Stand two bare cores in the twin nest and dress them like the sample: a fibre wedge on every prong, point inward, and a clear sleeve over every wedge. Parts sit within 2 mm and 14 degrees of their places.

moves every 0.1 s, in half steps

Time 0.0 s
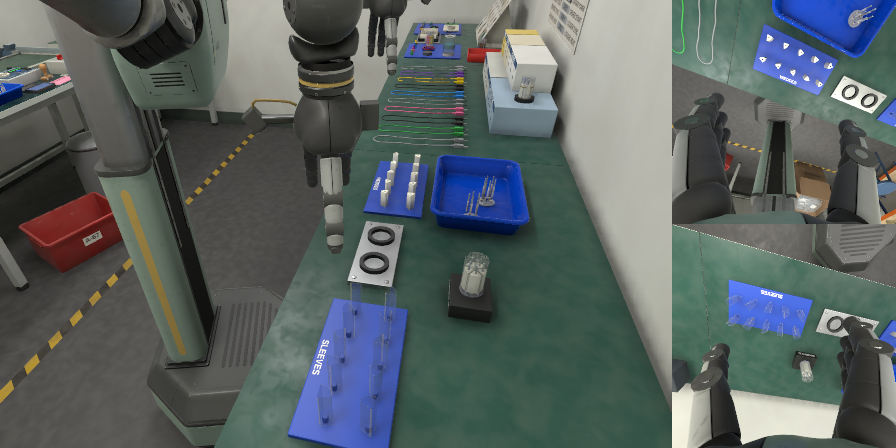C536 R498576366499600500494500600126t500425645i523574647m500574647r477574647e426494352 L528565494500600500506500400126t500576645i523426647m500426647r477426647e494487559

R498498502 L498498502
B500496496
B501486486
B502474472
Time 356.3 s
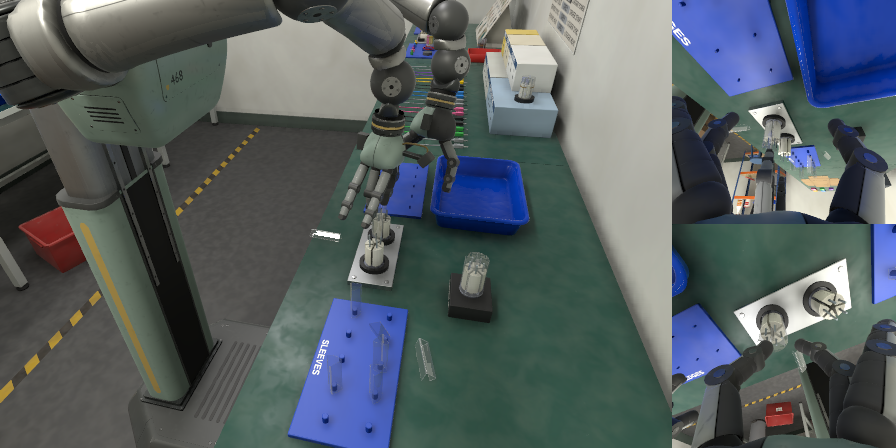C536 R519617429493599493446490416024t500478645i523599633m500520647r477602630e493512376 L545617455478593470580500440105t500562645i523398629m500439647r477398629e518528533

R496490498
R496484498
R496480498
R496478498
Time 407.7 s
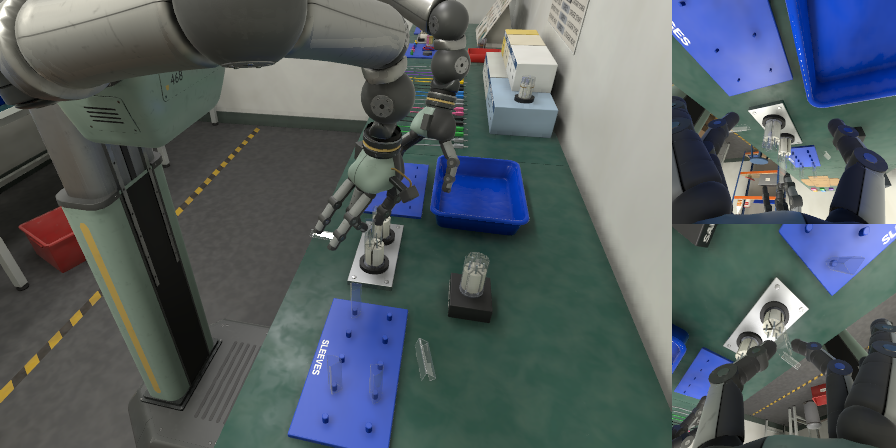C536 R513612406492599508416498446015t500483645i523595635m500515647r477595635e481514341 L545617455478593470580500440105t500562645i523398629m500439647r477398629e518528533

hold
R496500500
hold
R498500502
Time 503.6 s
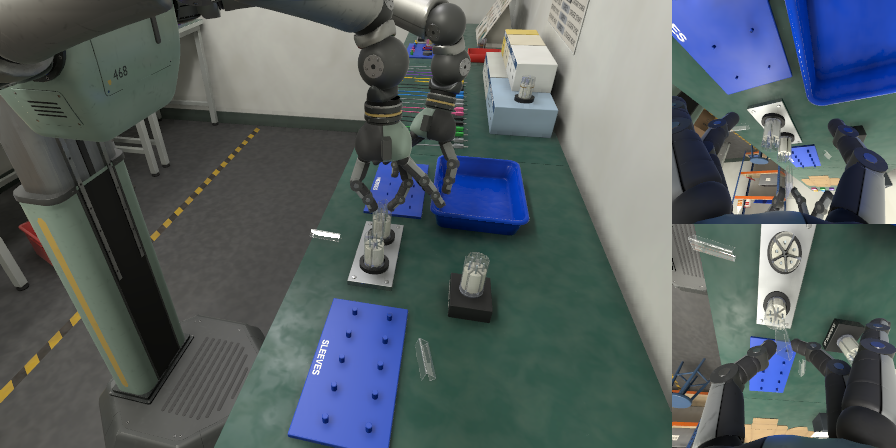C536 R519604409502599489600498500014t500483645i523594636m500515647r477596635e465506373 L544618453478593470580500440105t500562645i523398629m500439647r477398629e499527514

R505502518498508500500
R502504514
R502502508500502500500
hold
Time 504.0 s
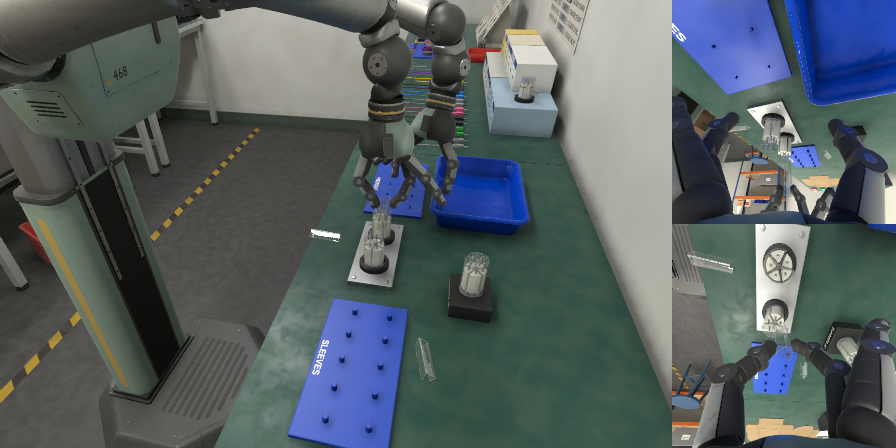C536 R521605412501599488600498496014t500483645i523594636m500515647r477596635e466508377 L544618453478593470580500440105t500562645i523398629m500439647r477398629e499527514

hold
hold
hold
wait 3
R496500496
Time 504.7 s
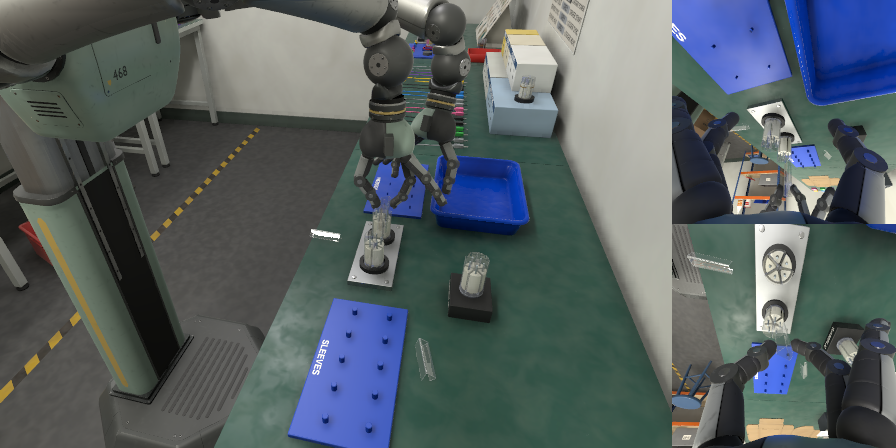C536 R521605412501599488600498496014t500483645i523594636m500515647r477596635e466508377 L544618453478593470580500440105t500562645i523398629m500439647r477398629e499527514

hold
hold
R496498498
hold
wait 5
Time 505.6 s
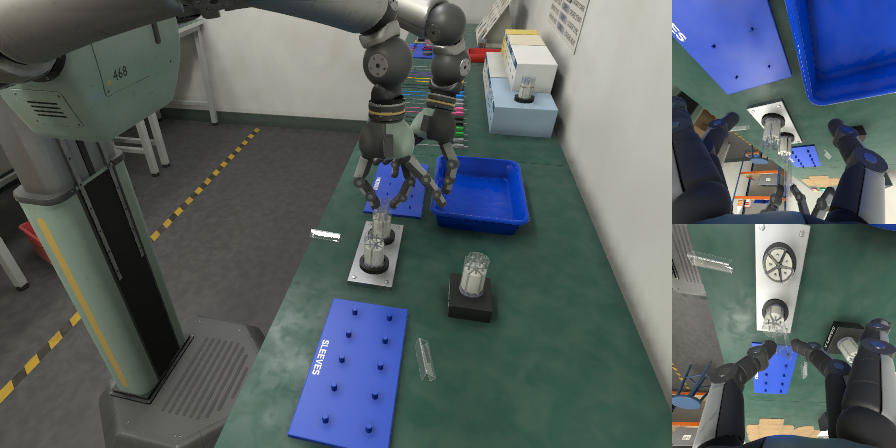C536 R521605412501599488600498496014t500483645i523594636m500515647r477596635e466508377 L544618453478593470580500440105t500562645i523398629m500439647r477398629e499527514

R498502498500504500500
R498504498498508500500
R498506498498508502500
R500506498
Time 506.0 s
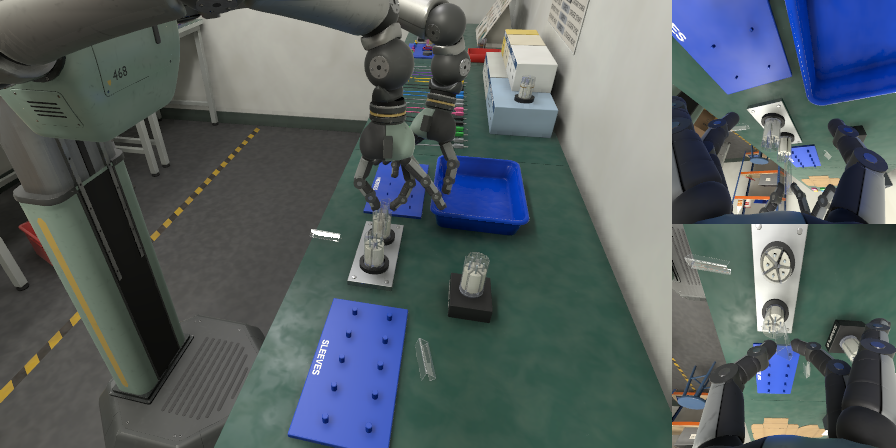C536 R521606412500599487600499491014t500483645i523594636m500515647r477596635e467509378 L544618453478593470580500440105t500562645i523398629m500439647r477398629e499527514

R500506498500502500500
R498506498
R496508498
R496508498
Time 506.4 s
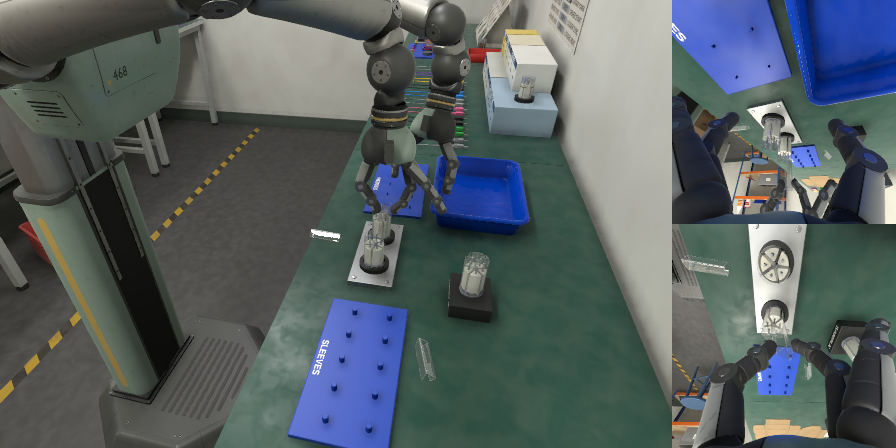C536 R521608412500599487600499490014t500483645i523594636m500515647r477596635e467511378 L544618453478593470580500440105t500562645i523398629m500439647r477398629e499527514

R496506496
R496506496
R496506498
R496506498
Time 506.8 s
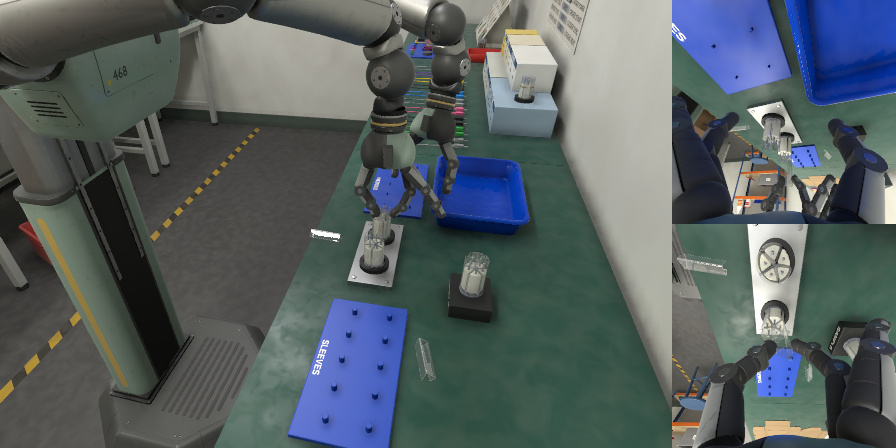C536 R521610411500599487600499490014t500483645i523594636m500515647r477596635e467512378 L544618453478593470580500440105t500562645i523398629m500439647r477398629e499527514

R496506498
R498504498
R498502498
hold
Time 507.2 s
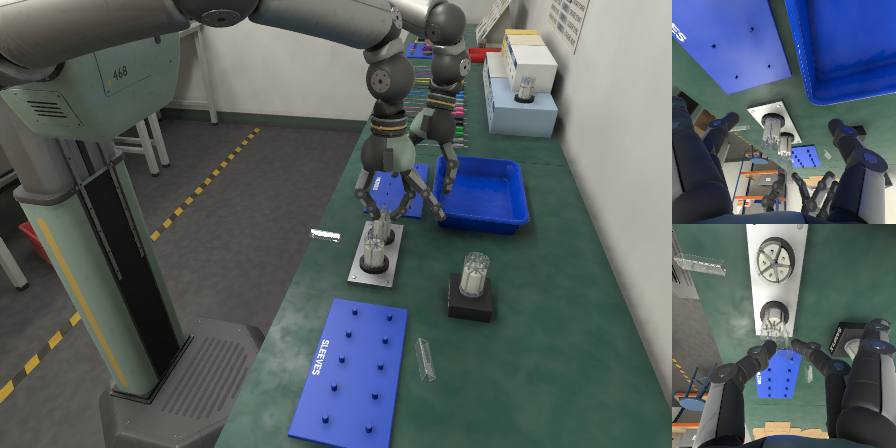C536 R521611411500599487600499490014t500483645i523594636m500515647r477596635e468512378 L544618453478593470580500440105t500562645i523398629m500439647r477398629e499527514

hold
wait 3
R498500500
R498502500500500502500
R496502500
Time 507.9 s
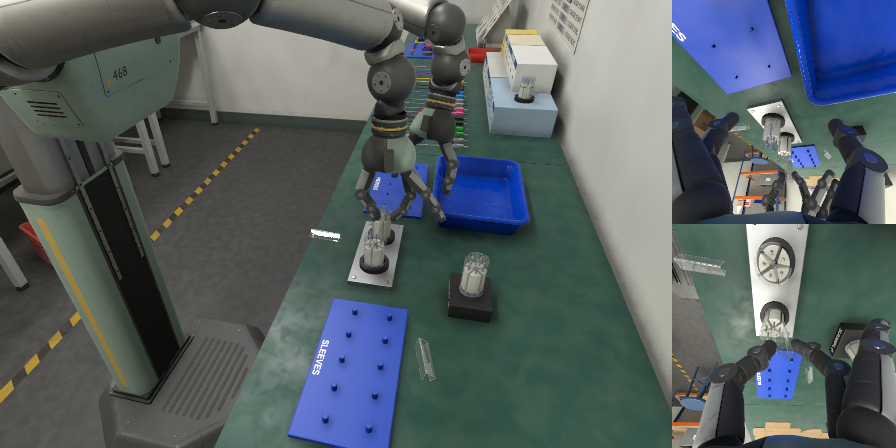C536 R521612411499599487600500490014t500483645i523594636m500515647r477596635e468513379 L544618453478593470580500440105t500562645i523398629m500439647r477398629e499527514

R496502500
R496502500
hold
R496500498
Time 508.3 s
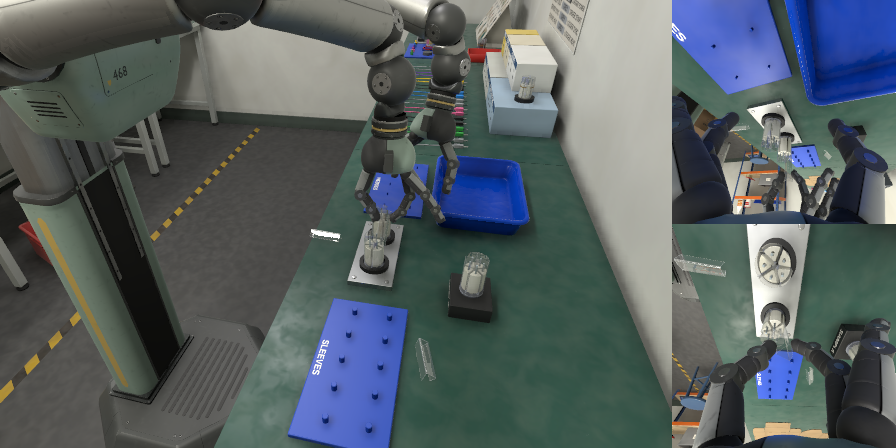C536 R521612412499599487600500490014t500483645i523594636m500515647r477596635e468513379 L544618453478593470580500440105t500562645i523398629m500439647r477398629e499527514

R496500498
R496500498
hold
R496498496
hold
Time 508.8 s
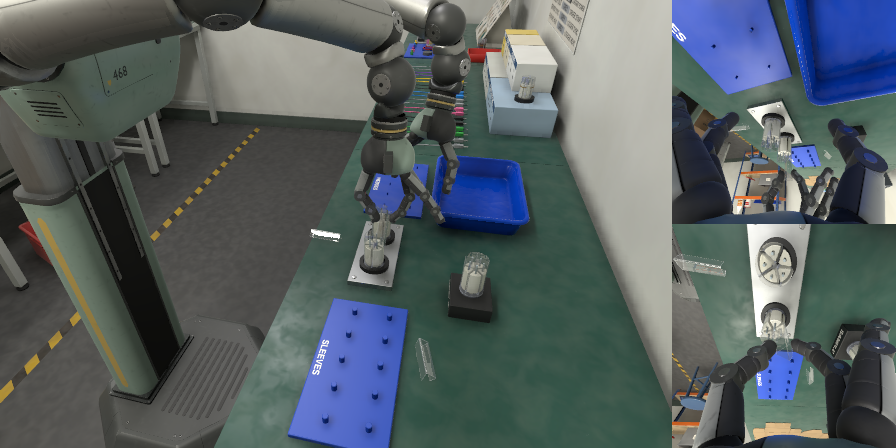C536 R521612411499599487600500490014t500483645i523594636m500515647r477596635e468513379 L544618453478593470580500440105t500562645i523398629m500439647r477398629e499527514

R496498496
R496500498
R496502498
hold
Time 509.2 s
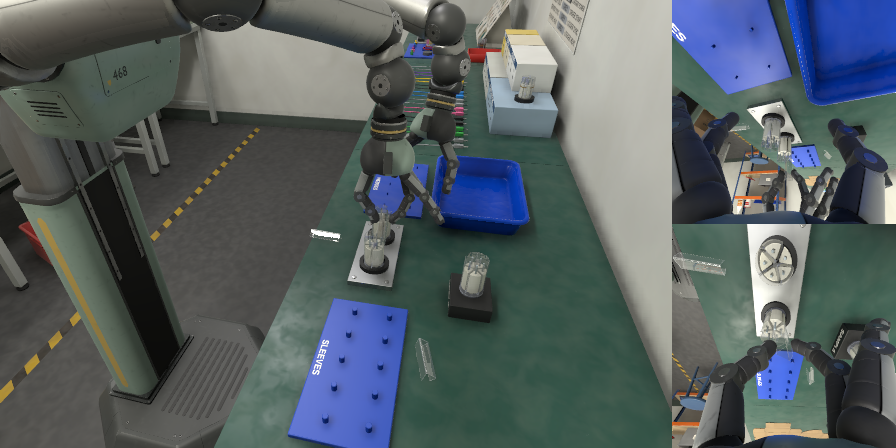C536 R521612411499599487600500490014t500483645i523594636m500515647r477596635e468514378 L544618453478593470580500440105t500562645i523398629m500439647r477398629e499527514

R498500498
R498500500
hold
R498500500
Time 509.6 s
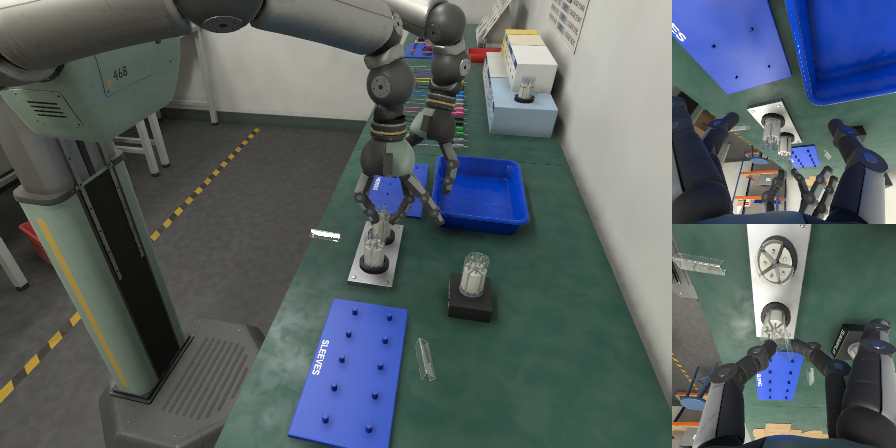C536 R521613411499599487600500490014t500483645i523594636m500515647r477596635e468514378 L544618453478593470580500440105t500562645i523398629m500439647r477398629e499527514

hold
hold
hold
hold
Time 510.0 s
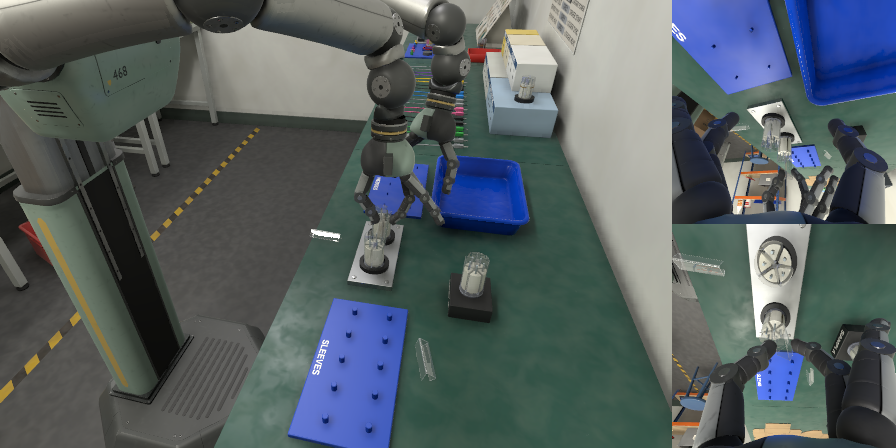C536 R521613411499599487600500490014t500483645i523594636m500515647r477596635e468514379 L544618453478593470580500440105t500562645i523398629m500439647r477398629e499527514

hold
R494498496502500496500
R494498494504498494500
R494498494506500494500
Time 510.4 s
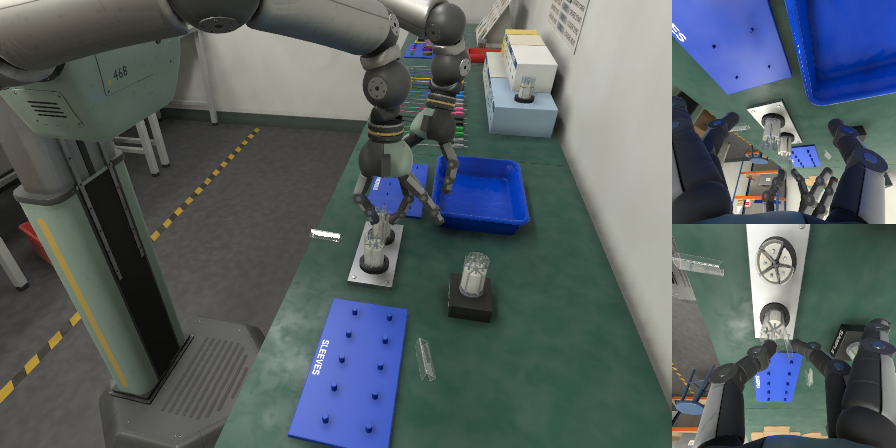C536 R520613411501599488600498491014t500483645i523594636m500515647r477596635e468514376 L544618453478593470580500440105t500562645i523398629m500439647r477398629e499527514

R492500494506500494500e495494478
R492500494506500494500
R494500494506500494500
R494500494506500494500
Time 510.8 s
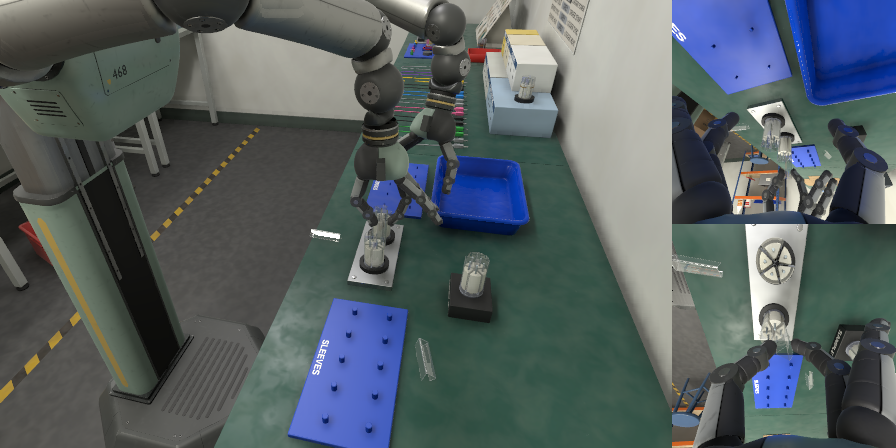C536 R520613410506600493599494491014t500483645i523594636m500515647r477596635e466512370 L544618453478593470580500440105t500562645i523398629m500439647r477398629e499527514

R492502496506500494500
R494502496506500494500
R492502498506500494500
R494502498
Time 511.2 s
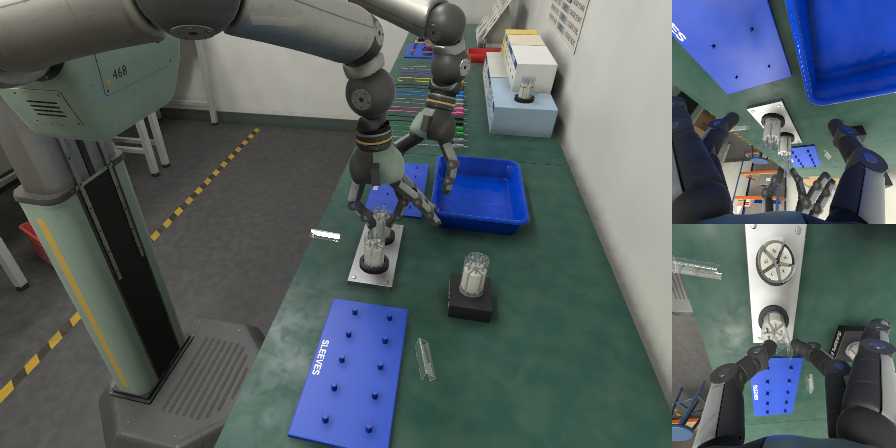C536 R519614410510599497599489490014t500483645i523594636m500515647r477596635e465513364 L544618453478593470580500440105t500562645i523398629m500439647r477398629e499527514

R496502498504500496500
R498502498502500498500
R496500498
hold
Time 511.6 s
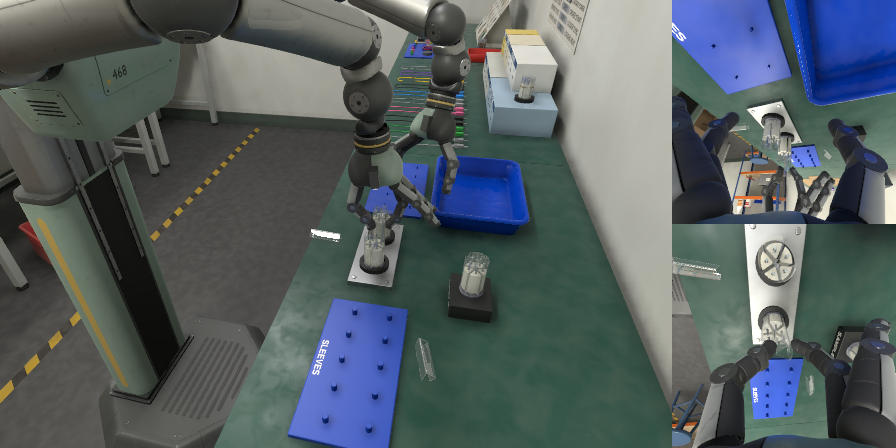C536 R518615409511599498599489490014t500483645i523594636m500515647r477596635e464513362 L544618453478593470580500440105t500562645i523398629m500439647r477398629e499527514

hold
hold
hold
hold
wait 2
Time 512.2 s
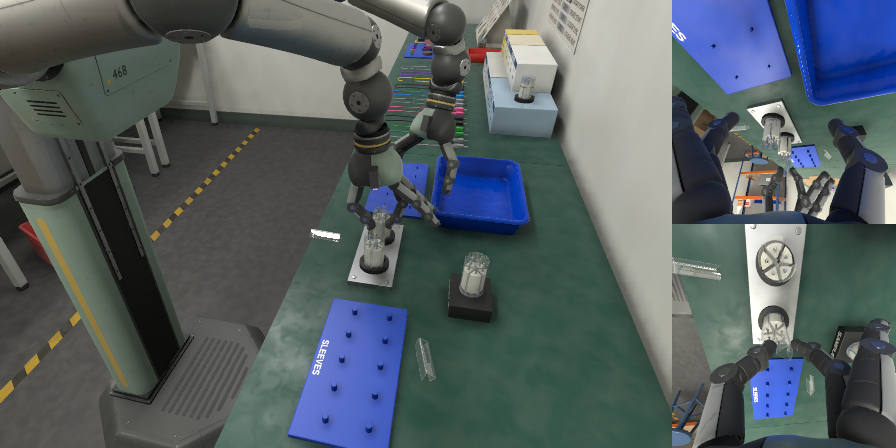C536 R518615409511599498599489490014t500483645i523594636m500515647r477596635e464513362 L544618453478593470580500440105t500562645i523398629m500439647r477398629e499527514

hold
hold
hold
hold
hold
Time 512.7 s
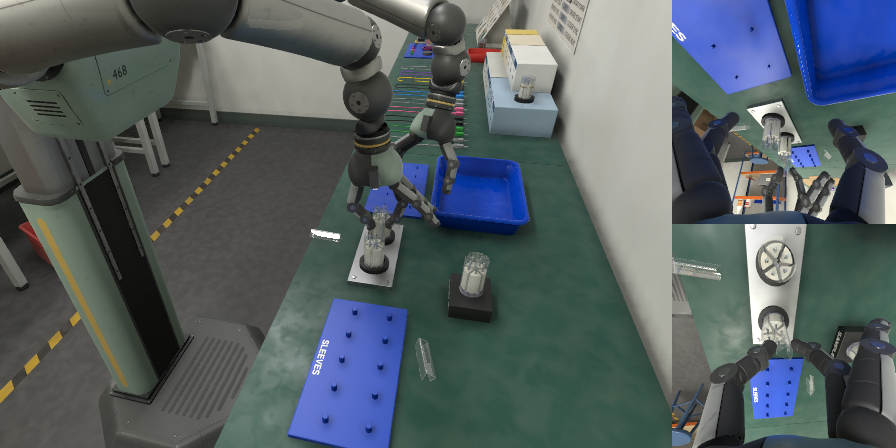C536 R518615409511599498599489490014t500483645i523594636m500515647r477596635e464513362 L544618453478593470580500440105t500562645i523398629m500439647r477398629e499527514

hold
hold
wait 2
R498502500
R500508500
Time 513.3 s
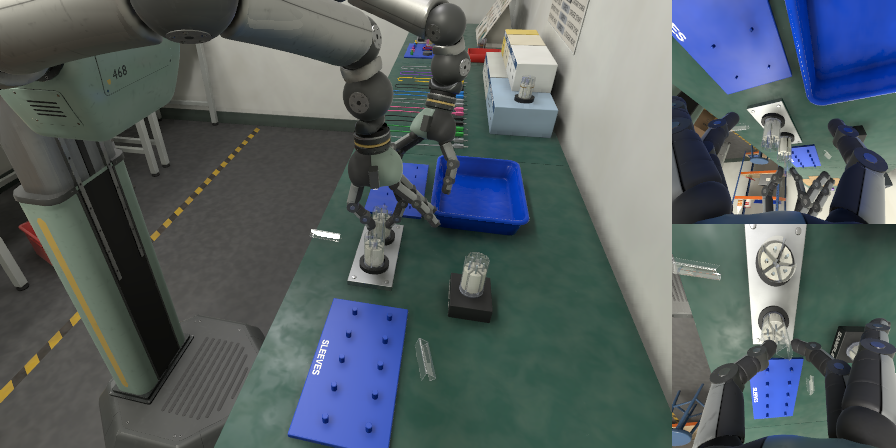C536 R519615409511599498599489490014t500483645i523594636m500515647r477596635e464513362 L544617453478593470580500440105t500562645i523398629m500439647r477398629e499527514

R500510498
R500508498
R498504500
hold
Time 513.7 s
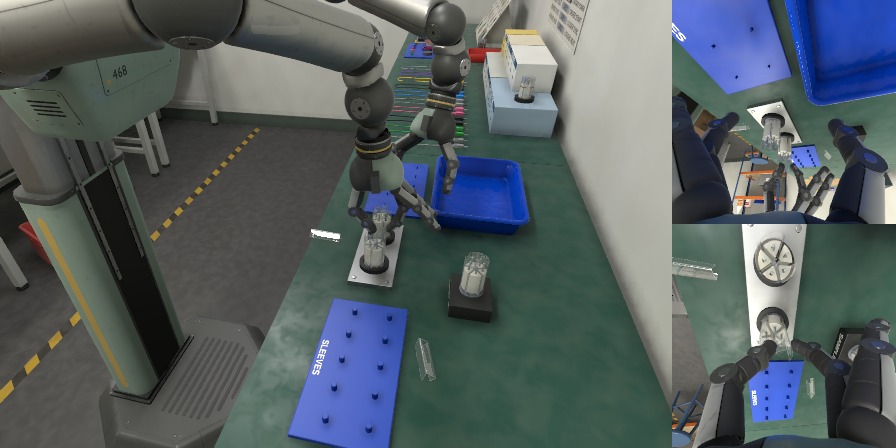C536 R519617409511599498599489490014t500483645i523594636m500515647r477596635e465515363 L544618453478593470580500440105t500562645i523398629m500439647r477398629e499527514

R498498500
hold
hold
hold
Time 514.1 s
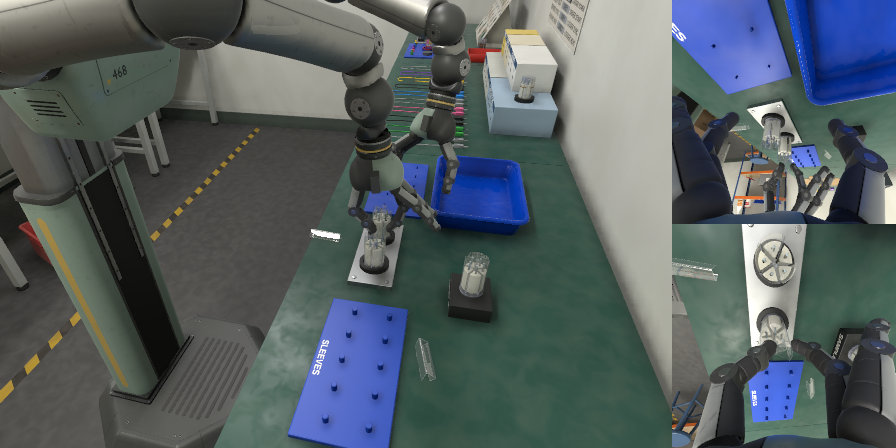C536 R519617409511599498599489490014t500483645i523594636m500515647r477596635e465515363 L544617453478593470580500440105t500562645i523398629m500439647r477398629e499527514

Rt500501499i500502498m500498499
Rt500499500i500501500m500499500
Rm500501500
Rt500499500m500501500
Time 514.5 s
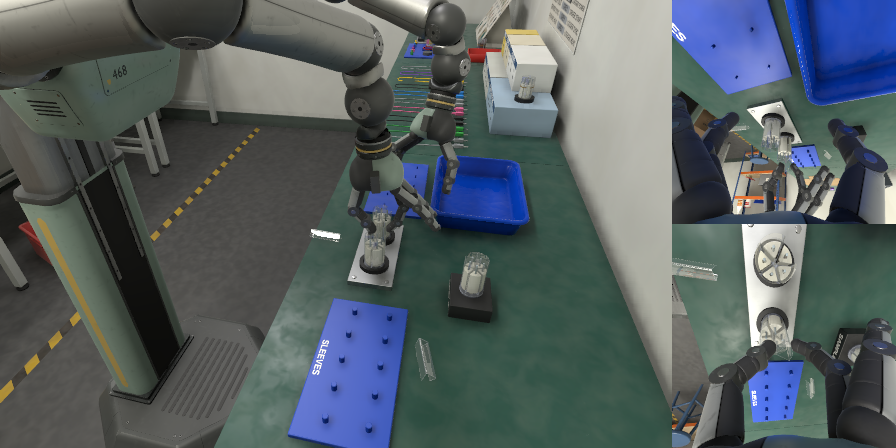C536 R519617409511599498599489490016t500482645i523593637m500515647r477596635e465515363 L544618453478593470580500440105t500562645i523398629m500439647r477398629e499527514

Rt500499500i500501500m500502500
Rt500498500
Rt500495500m500505500r500501500
Rt500496500i500503497r500504497
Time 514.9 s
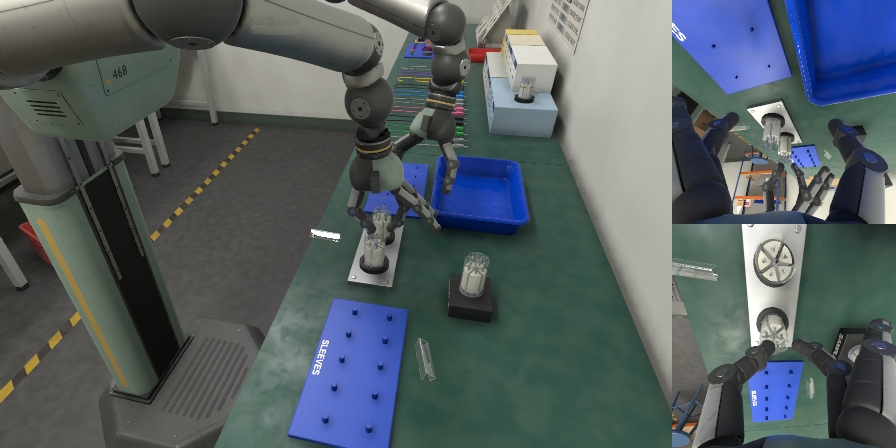C536 R519617409511599498599489490020t500480645i523594637m500517647r477596634e465515363 L544618453478593470580500440105t500562645i523398629m500439647r477398629e499527514

Rt500498500i500505496r500505496
Ri500504496
Ri500504497m500500499r500502498
Ri500504497
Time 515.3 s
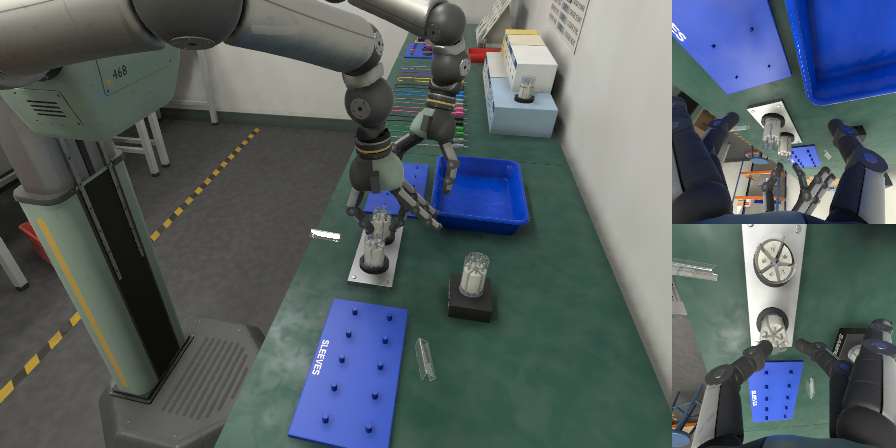C536 R519617409511599498599489490025t500477646i523596635m500521647r477597634e465515363 L544618453478593470580500440105t500562645i523398629m500439647r477398629e499527514

hold
Ri500504496r500506495
Ri500504496
Rr500507494
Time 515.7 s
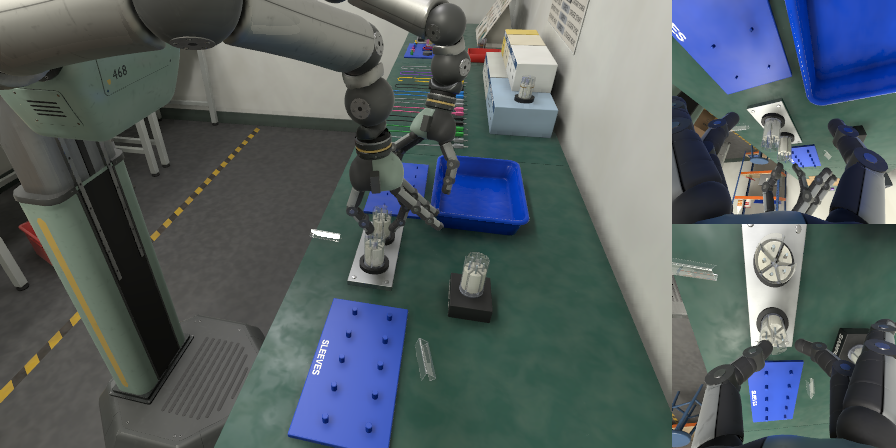C536 R519617409511599498599489490025t500477646i523597634m500520646r477601631e465515363 L544618453478593470580500440105t500562645i523398629m500439647r477398629e499527514

Ri500502498r500503497
R498496498
R498492498
R498488498
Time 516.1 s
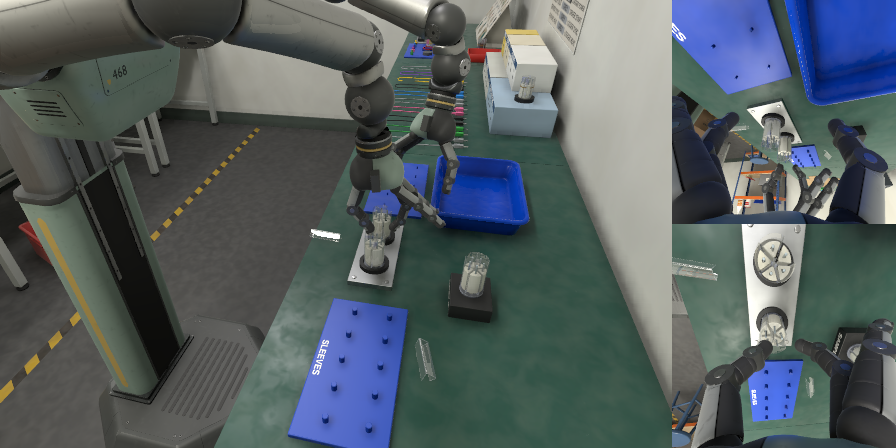C536 R519616409511599498599488490025t500477646i523596635m500520646r477602629e464514363 L544618453478593470580500440105t500562645i523398629m500439647r477398629e499527514

R498484498
R498480500
R496478500
R496484498
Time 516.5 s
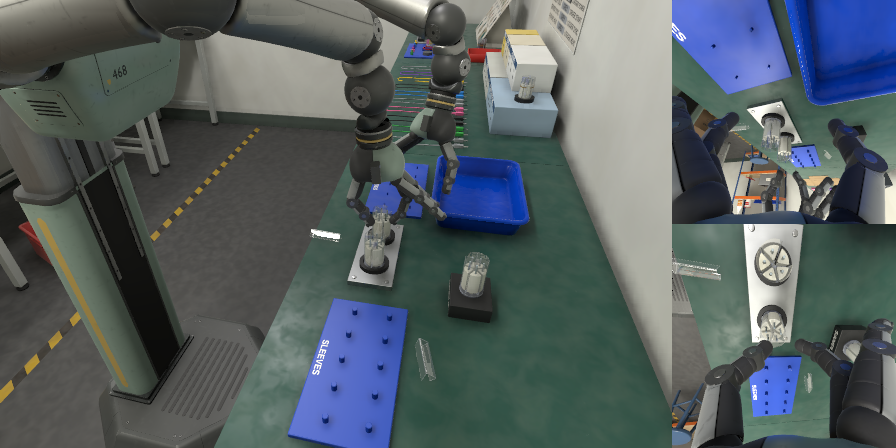C536 R519613409511599498599488490025t500477646i523596635m500520646r477603629e464512362 L544618453478593470580500440105t500562645i523398629m500439647r477398629e499527514

hold
hold
hold
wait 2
R498498486t500500499m500501500
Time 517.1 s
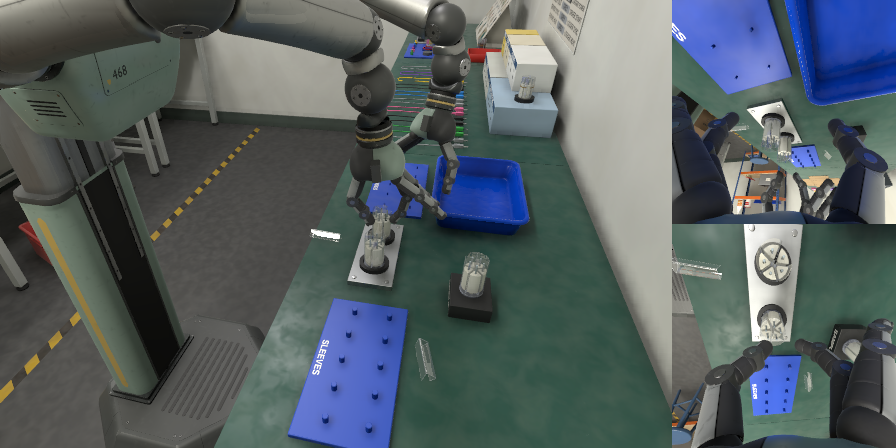C536 R519612409511599498599489490025t500477646i523596635m500520646r477603629e464512362 L544618453478593470580500440105t500562645i523398629m500439647r477398629e499527514

R497498470498500500500
R496498452496498502500
R498498440494498502500e492492486
R500500436492498502500
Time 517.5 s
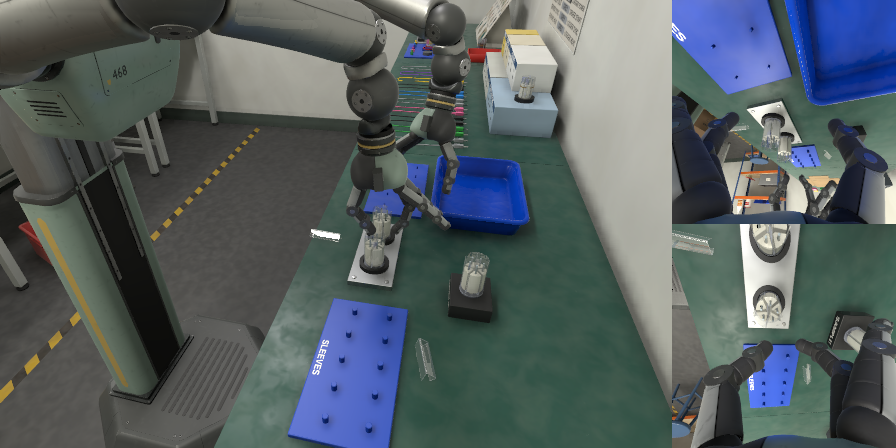C536 R519612400510599495599489492026t500478645i523596635m500521646r477603629e462511358 L544618453478593470580500440105t500562645i523398629m500439647r477398629e499527514

R502504438494496504500
R506508436494496504500
R510514436492496502500
R514514431490496502500
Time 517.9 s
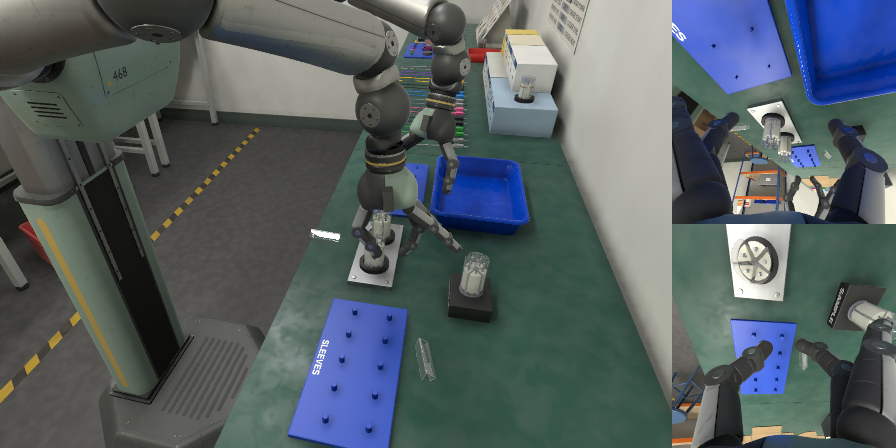C536 R521614386508599490600492495026t500478645i523596635m500521646r477603629e460511355 L544617453478593470580500440105t500562645i523398629m500439647r477398629e499527514

R511514430492496504500
R512514432492498504500e504508502
R512516434492498502500
R514522447494496502500
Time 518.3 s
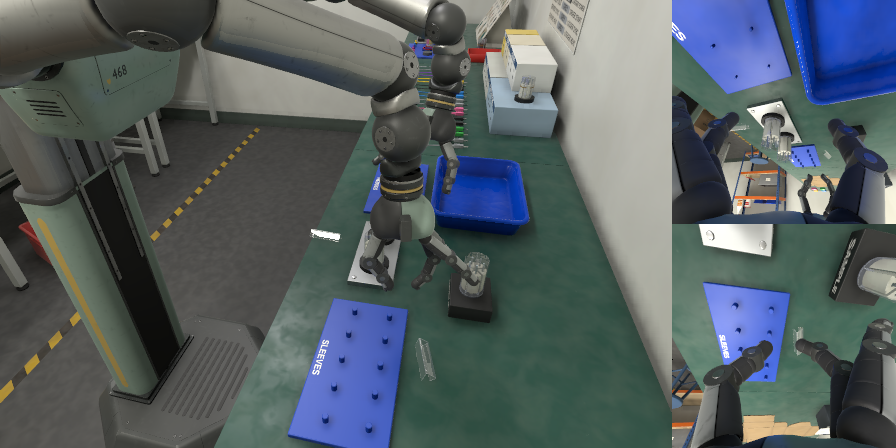C536 R524618371505599485600494498026t500478645i523596635m500521646r477603629e461513354 L544617453478593470580500440105t500562645i523398629m500439647r477398629e499527514

R517528463494496502500e512544510
R521530473
R521530473496500500500
R517526475496498500500
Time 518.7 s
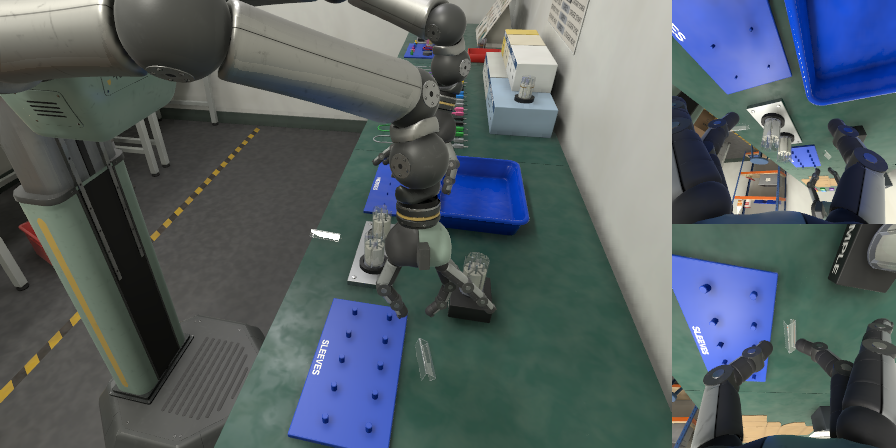C536 R529624364504598482600496499026t500478645i523596635m500521646r477603629e463521356 L544618453478593470580500440105t500562645i523398629m500439647r477398629e499527514

R511524482
R506524490e508536514
R502524492 Le502504490
R500522494
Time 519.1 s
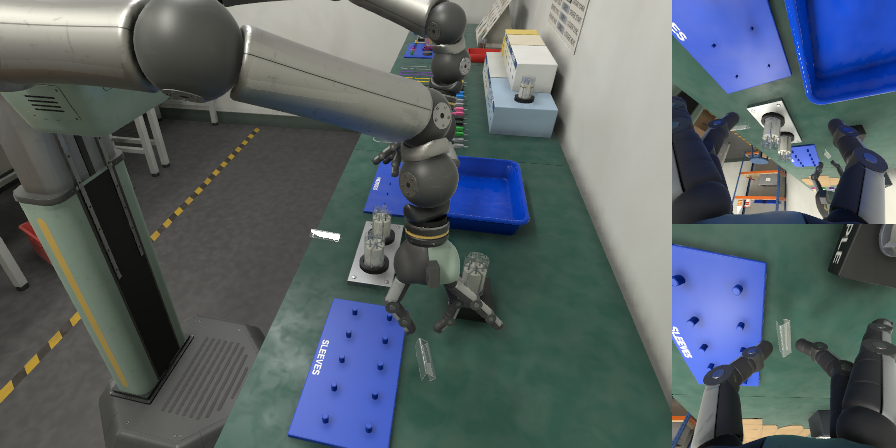C536 R532630360504598481600496500026t500478645i523596635m500521646r477603629e464527357 L545617453478593470580500440105t500562645i523398629m500439647r477398629e499526513

R498516498
R500500500
R496500500
hold
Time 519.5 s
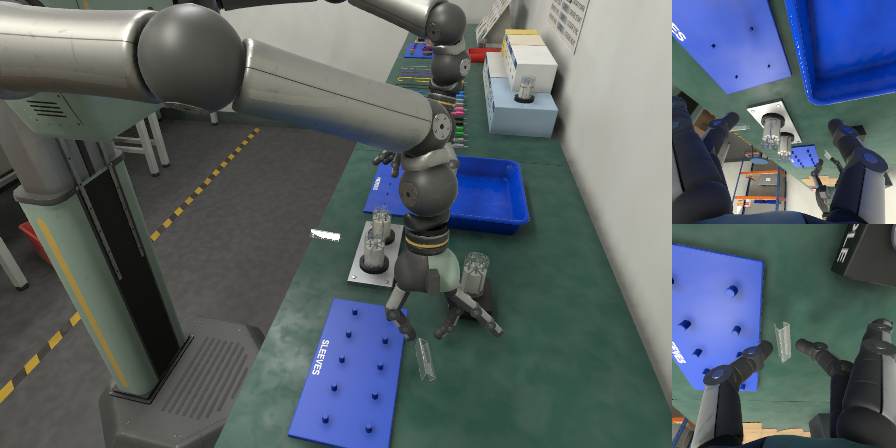C536 R532632360504598481600496500026t500478645i523596635m500521646r477603629e464529358 L544617453478593470580500440105t500562645i523398629m500439647r477398629e499527514

hold
hold
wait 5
R498506500498500502500
R498516502498502504500
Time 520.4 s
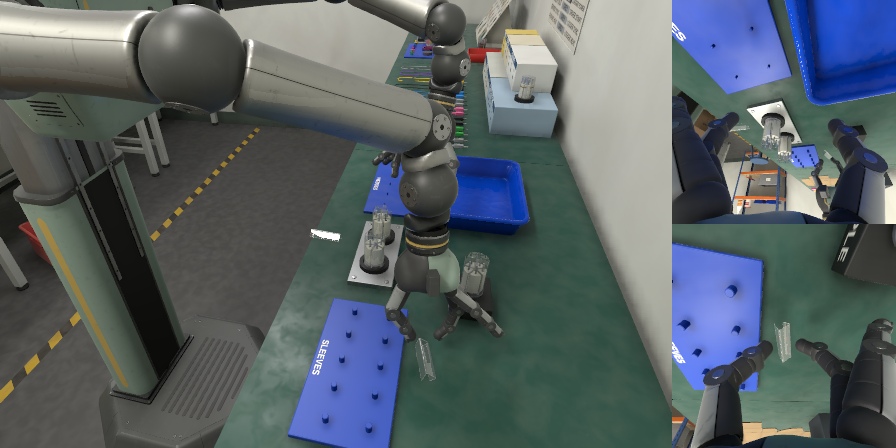C536 R532633360504598480600496500026t500478645i523596635m500521646r477603629e465529359 L544617453478593470580500440105t500562645i523398629m500439647r477398629e499527514

R498520504500502506500
R498516500500500504500
R498512500
R496508500
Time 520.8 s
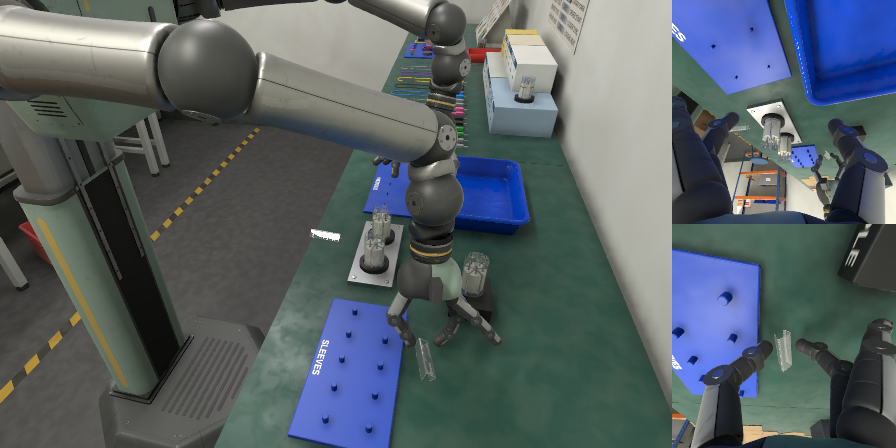C536 R532636360500598480600499500026t500478645i523596635m500521646r477603629e466533363 L544618453478593470580500440105t500562645i523398629m500439647r477398629e499527514

R496506500
R498506500
R498506502
R496504500
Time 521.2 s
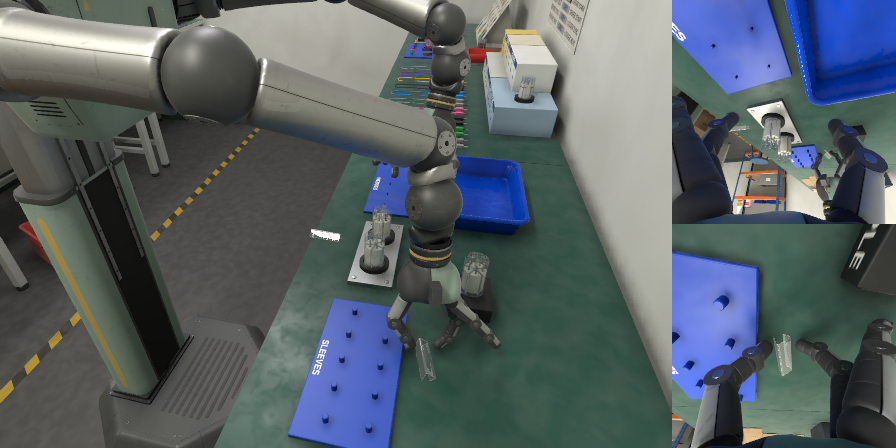C536 R532639360501598480600499500026t500478645i523596635m500521646r477603629e466535363 L544617453478593470580500440105t500562645i523398629m500439647r477398629e499527514

R496500500
hold
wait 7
R494500500
R492500502
